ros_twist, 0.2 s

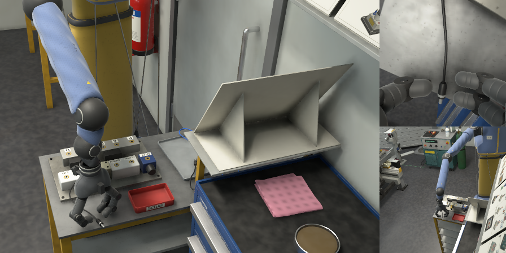R 950 -617 16, 6 1 -100, -16 99 0, 29, tips 0 -26 159, 15 26 160, -15 26 160. Base. Camera 1937 -1089 1116, -63 52 -57, 60 80 6

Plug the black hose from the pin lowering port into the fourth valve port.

twist: {linear: {x: 0.008, y: -0.001, z: -0.057}, angular: {x: 0.01, y: 0.01, z: 0.05}}
gripper: {position: 0.024}
thumb: {thumb_x: 0.000, thumb_y: 0.000, thumb_z: 0.000}
index: {index_x: 0.000, index_y: -0.022, index_z: 0.000}
middle: {middle_x: 0.000, middle_y: -0.016, middle_z: 0.000}
cmd_vel: {linear: {x: 0.000, y: 0.000}, angular: {z: 0.00}}
